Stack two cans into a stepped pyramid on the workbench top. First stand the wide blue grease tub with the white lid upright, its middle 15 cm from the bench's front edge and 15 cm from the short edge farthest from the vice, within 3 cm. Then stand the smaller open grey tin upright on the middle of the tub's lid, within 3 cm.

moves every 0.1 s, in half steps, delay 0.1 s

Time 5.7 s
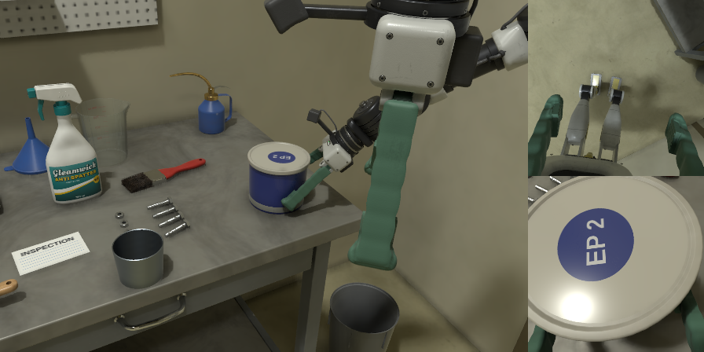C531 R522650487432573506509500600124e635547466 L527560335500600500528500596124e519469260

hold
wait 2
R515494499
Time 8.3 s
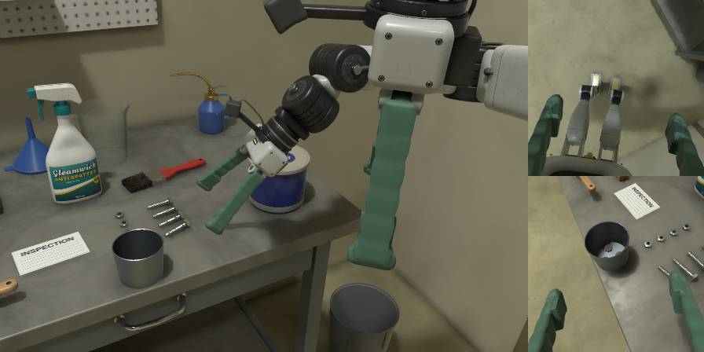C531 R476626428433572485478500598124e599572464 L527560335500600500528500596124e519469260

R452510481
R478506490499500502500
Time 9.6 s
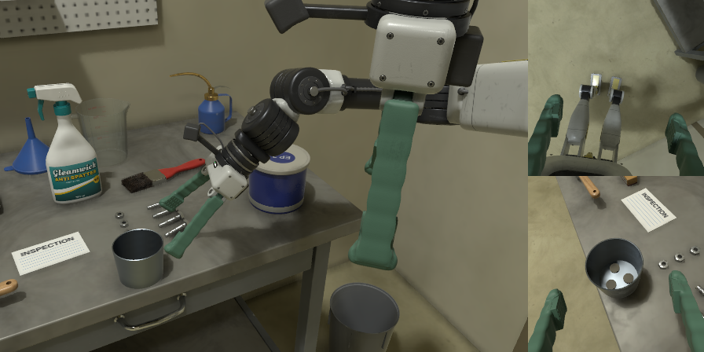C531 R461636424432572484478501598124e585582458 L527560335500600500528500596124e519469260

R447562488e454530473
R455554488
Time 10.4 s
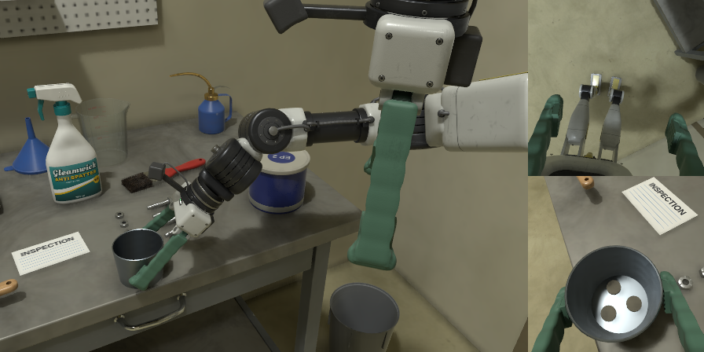C531 R450650421432572485478500598094e575589451 L527560335500600500528500596124e519469260

hold
hold
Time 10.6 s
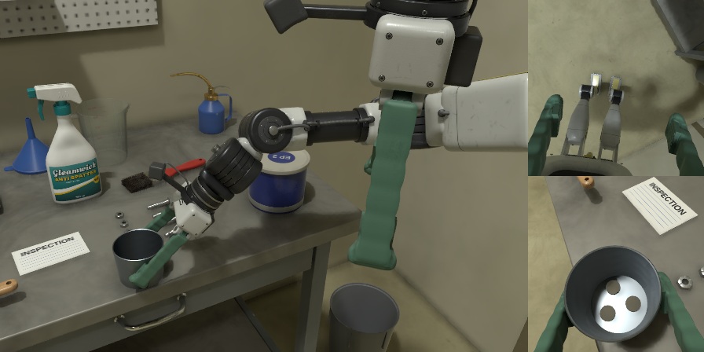C531 R450650421432572485478500598090e575588451 L527560335500600500528500596124e519469260

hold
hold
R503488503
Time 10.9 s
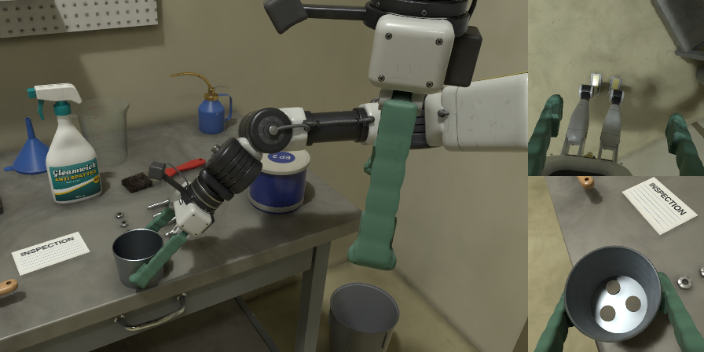C531 R450650421432572485478500598089e575588451 L527560335500600500528500596124e519469260

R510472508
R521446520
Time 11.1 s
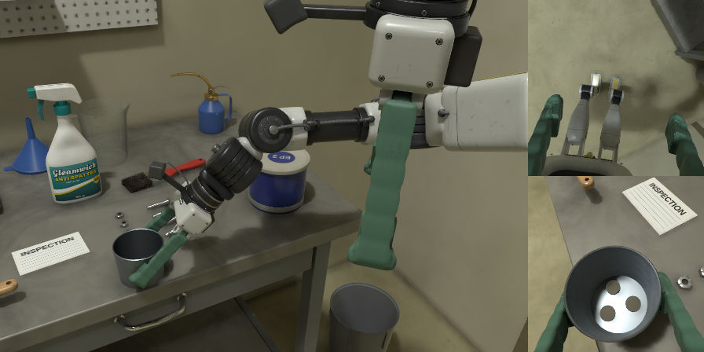C531 R450648422432572485478500598089e576587452 L527560335500600500528500596124e519469260

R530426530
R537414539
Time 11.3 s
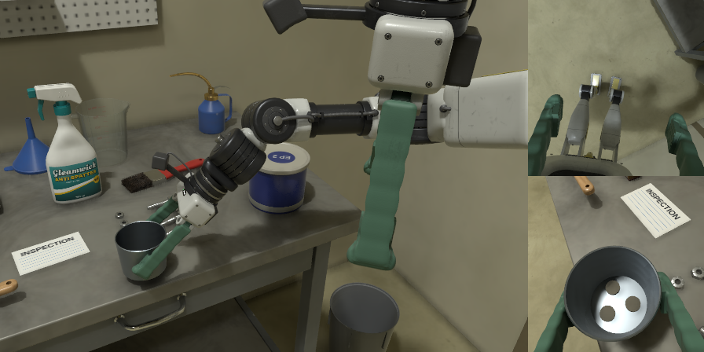C531 R452644423432572485479499598091e577586454 L527560335500600500528500596124e519469260

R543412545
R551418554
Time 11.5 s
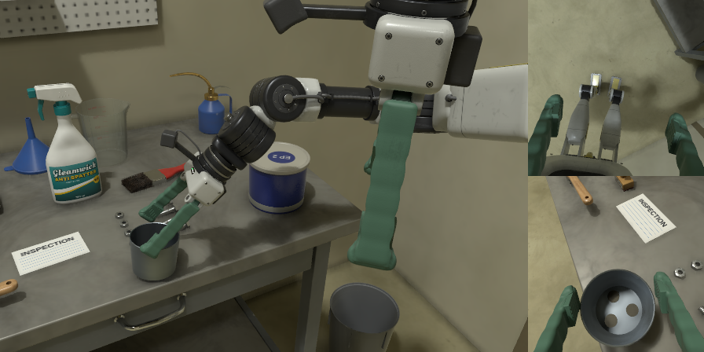C531 R457632428432572486479499598091e583579459 L527560335500600500528500596124e519469260

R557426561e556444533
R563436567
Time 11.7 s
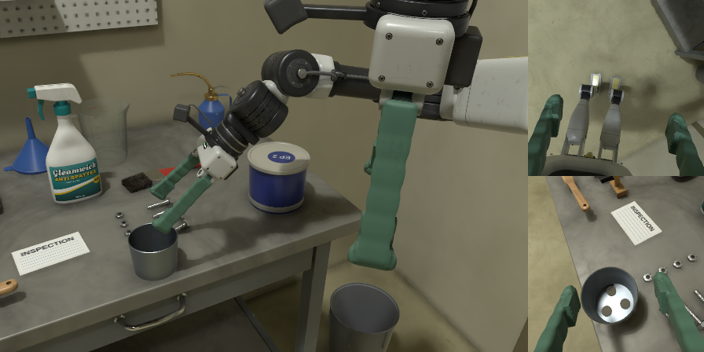C531 R463623434432572486479499598091e589573462 L527560335500600500528500596124e519469260

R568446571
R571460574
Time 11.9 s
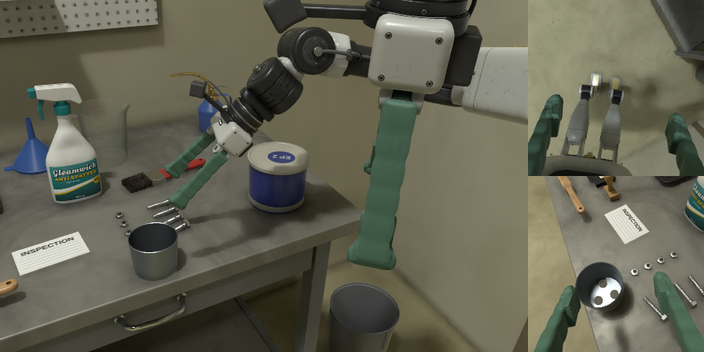C531 R468618440432572486479499598091e593570464 L527560335500600500528500596124e519469260

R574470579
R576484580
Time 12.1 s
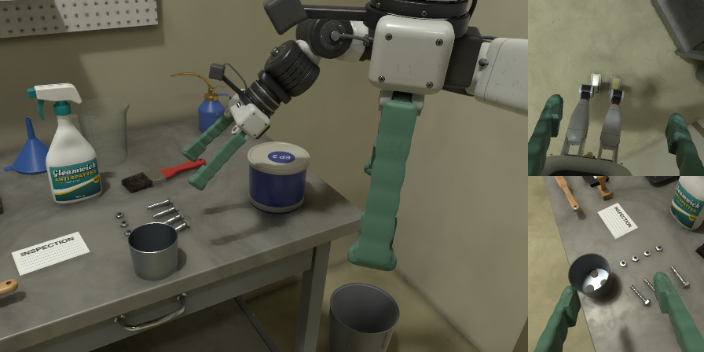C531 R478612450432572485478500598085e605563467 L527560335500600500528500596124e519469260

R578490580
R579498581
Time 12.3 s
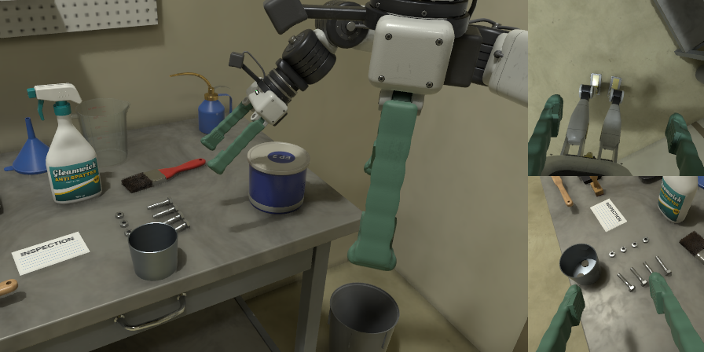C531 R486611459432572485478500598080e614558468 L527560335500600500528500596124e519469260

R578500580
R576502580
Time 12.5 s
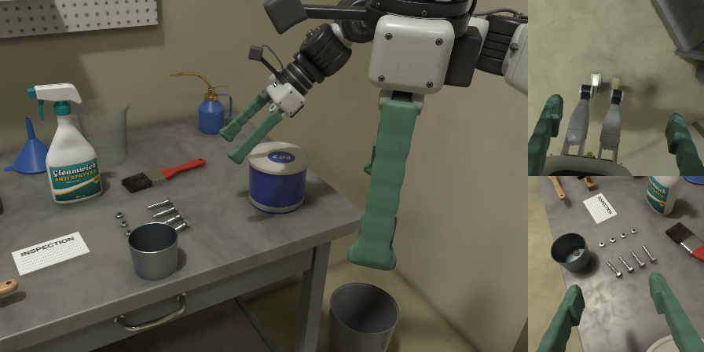C531 R495611467432572485478500598080e622553468 L527560335500600500528500596124e519469260

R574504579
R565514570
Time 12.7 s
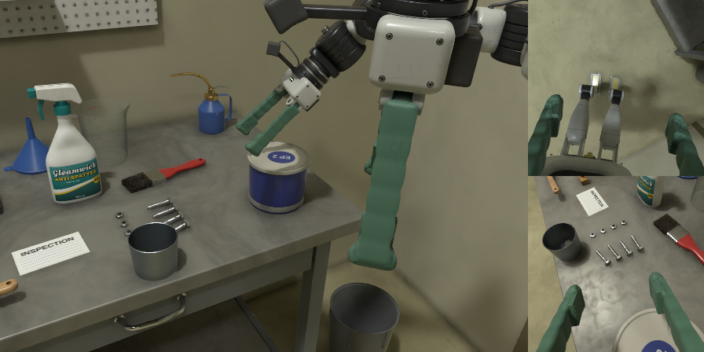C531 R503611476432572485478500598080e629548467 L527560335500600500528500596124e519469260

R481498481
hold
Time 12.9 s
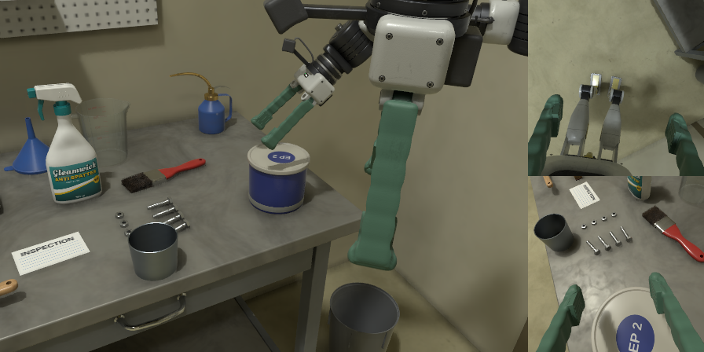C531 R509612482433572485479500598080e629548467 L528560335500600500528500596124e519469260

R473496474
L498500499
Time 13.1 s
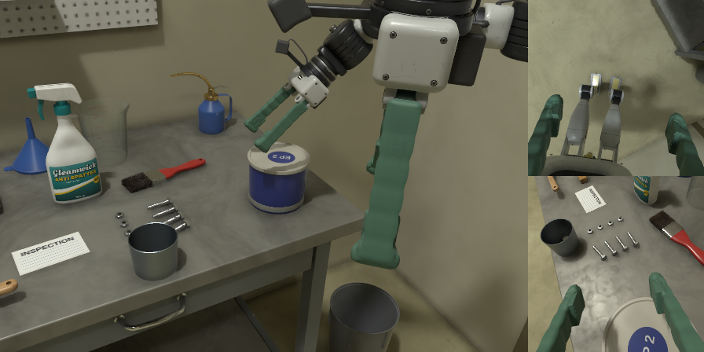C531 R503611476432572485478500598080e627550467 L528560336500600500528500596124e519469260

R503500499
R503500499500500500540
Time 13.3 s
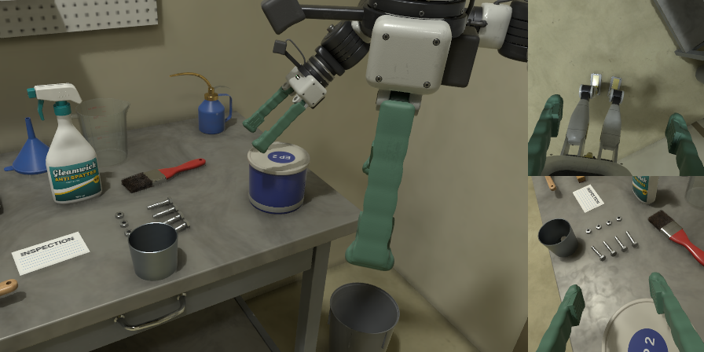C531 R502611475432572485478500598080e627550467 L527560335500600500528500596124e519469260

R494506487500500500540 L500500500
R479512469500500500540
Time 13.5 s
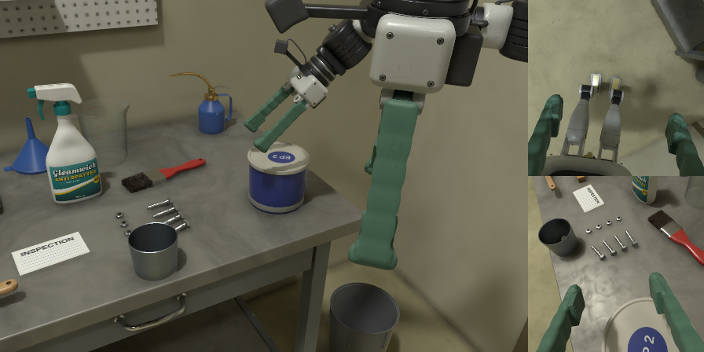C531 R502611475432572485478500598080e627550467 L528560336500600500528500596124e519469260

R464522445500500500540
R453528424500500500531
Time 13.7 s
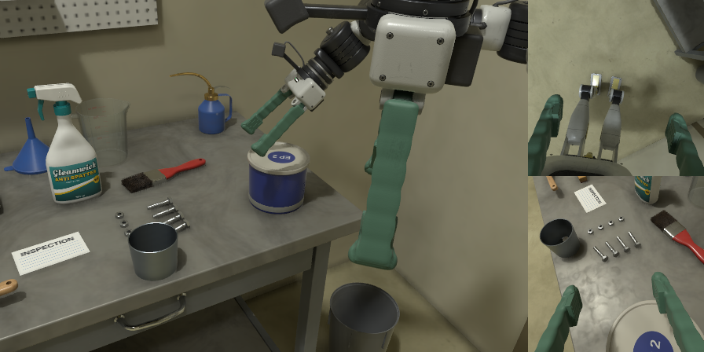C531 R499613471432572485478500598099e624553468 L527560335500600500528500596124e519469260

R447532411
R442534405
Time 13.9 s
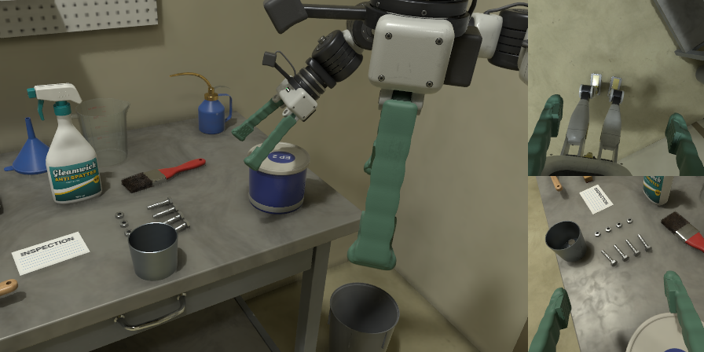C531 R494616462432572485478500598124e619558468 L527560335500600500528500596124e519469260

R439534402e438550495
R440534405
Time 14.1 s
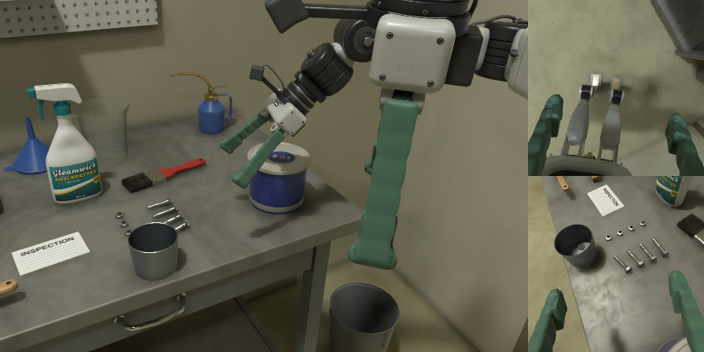C531 R489619454432572485478500598124e616561467 L528560336500600500528500596124e519469260

R445530410499500502500
R453528422
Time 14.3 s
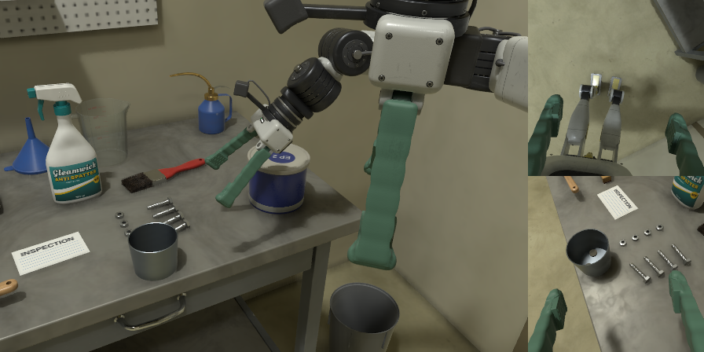C531 R483622444432572485478500598124e609566467 L527560335500600500528500596124e519469260

R466520446
R482512468
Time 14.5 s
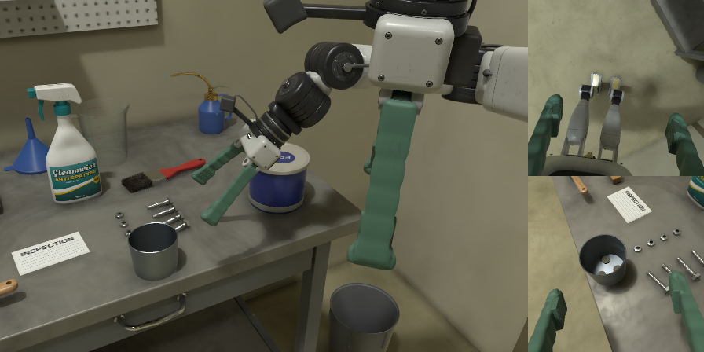C531 R477626435432572485478500598124e602572465 L527560335500600500528500596124e519469260

R492504487
hold
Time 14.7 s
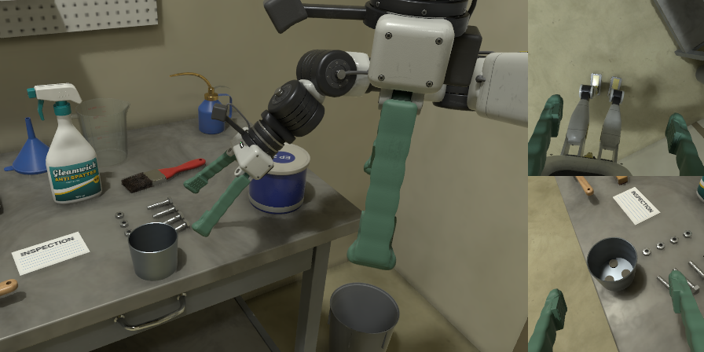C531 R475627431432572485478500598124e599574464 L527560335500600500528500596124e519469260

hold
hold
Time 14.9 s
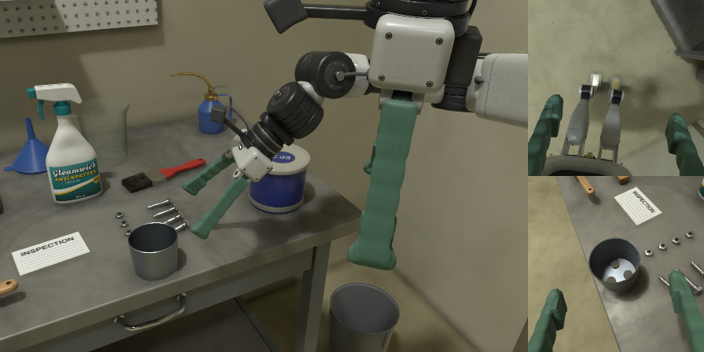C531 R475627431432572485478500598124e599574464 L527560335500600500528500596124e519469260

hold
R492510497
R480524495
